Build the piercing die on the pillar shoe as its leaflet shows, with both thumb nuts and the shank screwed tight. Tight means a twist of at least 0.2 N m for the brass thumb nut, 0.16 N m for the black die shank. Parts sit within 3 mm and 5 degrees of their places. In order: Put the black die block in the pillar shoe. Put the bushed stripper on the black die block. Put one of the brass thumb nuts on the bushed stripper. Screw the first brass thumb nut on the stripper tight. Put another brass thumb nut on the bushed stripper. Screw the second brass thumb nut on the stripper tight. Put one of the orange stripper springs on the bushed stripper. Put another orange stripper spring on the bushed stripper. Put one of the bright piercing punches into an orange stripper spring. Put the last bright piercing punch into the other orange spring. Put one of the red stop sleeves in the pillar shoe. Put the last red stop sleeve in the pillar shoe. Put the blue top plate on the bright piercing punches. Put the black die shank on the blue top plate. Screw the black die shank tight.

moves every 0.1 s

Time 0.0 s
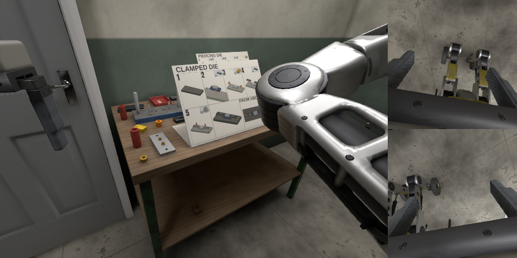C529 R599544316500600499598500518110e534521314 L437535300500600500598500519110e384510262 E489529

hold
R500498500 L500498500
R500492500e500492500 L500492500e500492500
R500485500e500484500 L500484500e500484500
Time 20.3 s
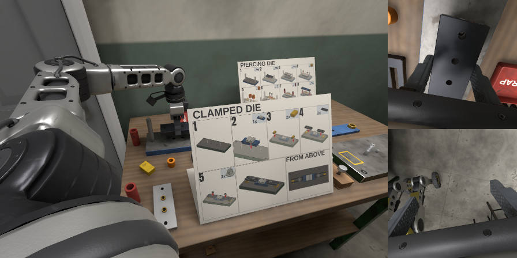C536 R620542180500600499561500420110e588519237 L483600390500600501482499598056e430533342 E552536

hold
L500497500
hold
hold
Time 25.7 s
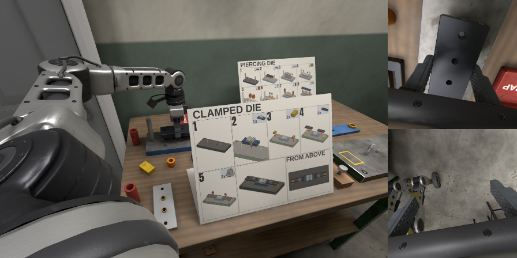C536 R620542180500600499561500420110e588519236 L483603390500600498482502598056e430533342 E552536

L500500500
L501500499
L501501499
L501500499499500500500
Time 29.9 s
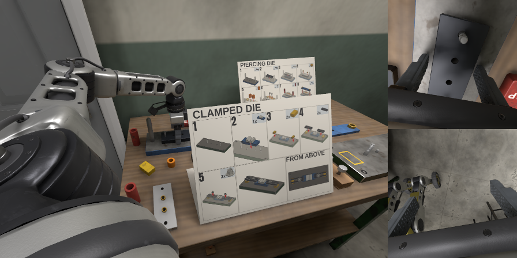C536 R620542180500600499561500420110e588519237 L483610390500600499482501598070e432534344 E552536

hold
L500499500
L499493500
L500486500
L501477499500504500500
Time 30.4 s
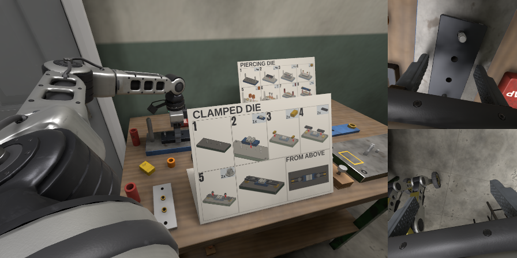C536 R620542180500600499561500420110e588519237 L483607390500600499482501598070e431534343 E552536

L503469497500508500500
L505465495500513500500
L506463495500517500500
L506463495500518500500
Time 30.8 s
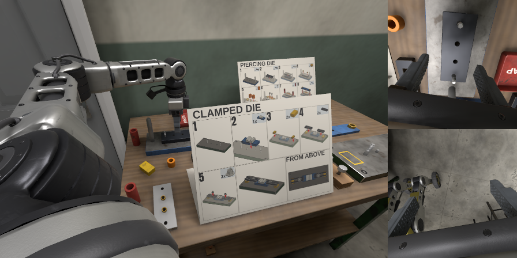C536 R620542180500600499561500420110e588519237 L485593388500600499500501600070e429533342 E552536

L506463495500518500508
L507462495500519500500
L509460496500519500500
L510460496499518500500
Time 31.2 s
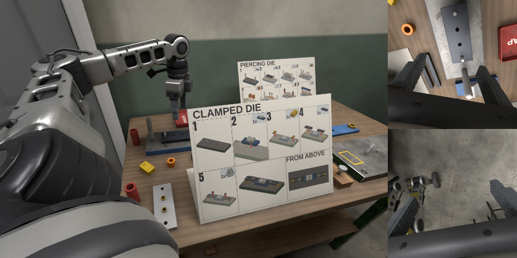C536 R620542180500600499561500420110e588519237 L488576386500600499528501596078e431531343 E552536

L509460495499518500500
L507461495500518500500e509486503
L506462495500518500500
L507464494500518500500
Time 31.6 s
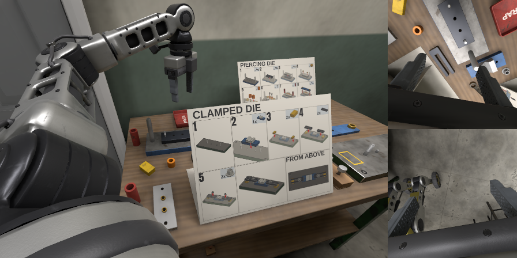C536 R620542180500600499560500420110e588519237 L491559384500600499552501585078e435525344 E552536

L510467492500518500500
L513472491500518500500
L516477490500518500500
L520482486500518500500
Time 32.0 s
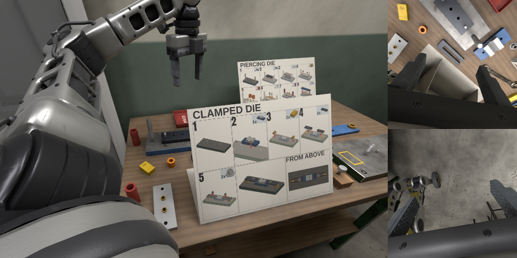C536 R620542180500600499561500420110e588519237 L496547380500600499573501568078e440520345 E552536

L524485483500519500500
L527489479500519500500e514487501
L528494477500518500500
L529496477500518500500
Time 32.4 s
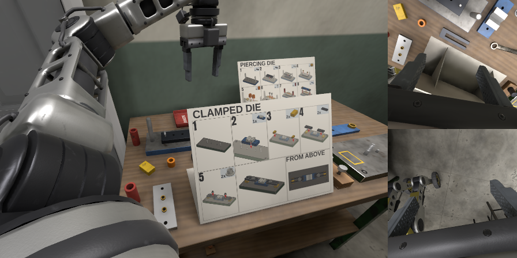C536 R620542180500600499561500420110e588519237 L507541371500600499589501545078e446515346 E552536

L531499478500518500500
L533500478500518499500
L533501477500518499500
L532501477500518500500
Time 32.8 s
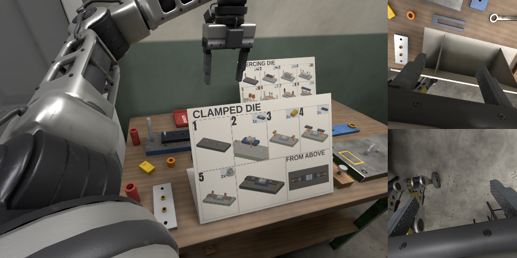C536 R620542180500600499561500420110e588519237 L520541361500600500598500519078e455512347 E552536

L531501477500518500500e523490500
L532500477500519499500e524490499
L532498477500519499500e526491498
L533499477500518500500e529493497
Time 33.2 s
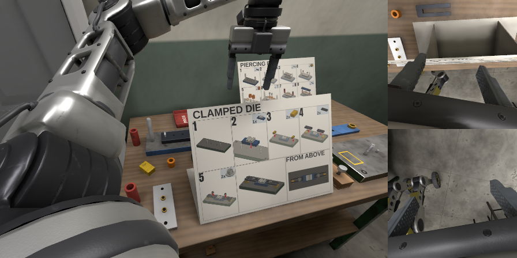C536 R620542180500600499561500420110e588519237 L534541351500600500600500491078e465508347 E552536

L533500477499518500500e530493496
L533501478499518500500
L532499479500518500500
L529499479500516500500
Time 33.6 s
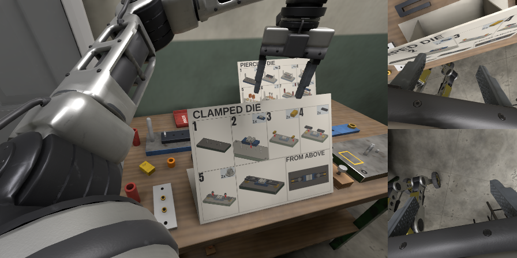C536 R620542180500600499561500420110e588519237 L548541341499600499594500465078e479506344 E552536

L524499481500514499500
L517501487500510499500
L510501492500506499500
L505501497
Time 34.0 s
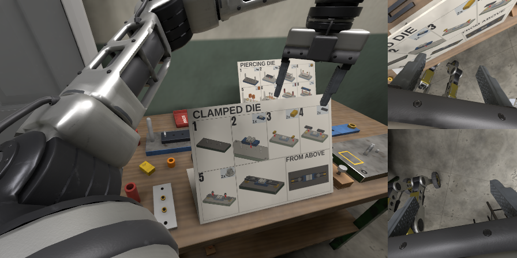C536 R620542180500600499561500420110e588519237 L556541335500600499587500451078e486505342 E552536

L502500499500501500500
L500500500
hold
R500499500
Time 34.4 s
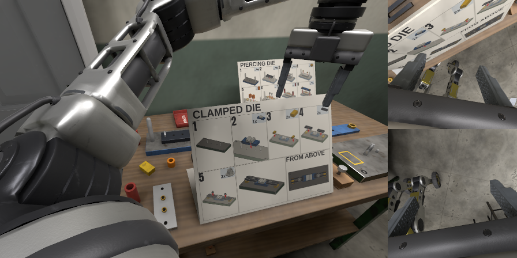C536 R620542180500600499561500420110e588519237 L556541335500600499586500450078e487505342 E552536

R500495500e500495500 L500495500e499493499
R500487500e500487500 L500487500e499484499
R500479500e500480500 L500479500e500479499
R500476500e500477499 L500475500e501478499
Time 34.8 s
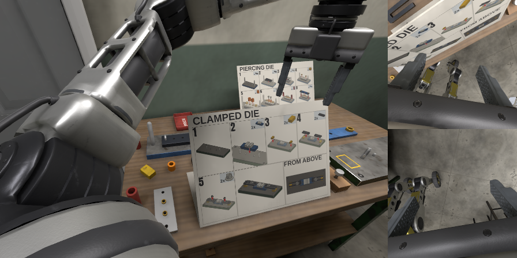C536 R620541181500600499561500420110e588519237 L556540335500600499586500450078e487505342 E552536

R500477500e500478499 L500476500e501479499
R500479500e500480500 L500479500e500480500
R500484500e500483501 L500485500e499482501
Re500490501 Le499489502
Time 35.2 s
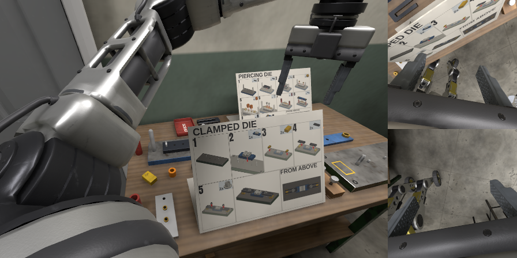C536 R620541180500600499560500420110e588519236 L556541335500600499586500450078e487505342 E552536

hold
R500501500
hold
hold
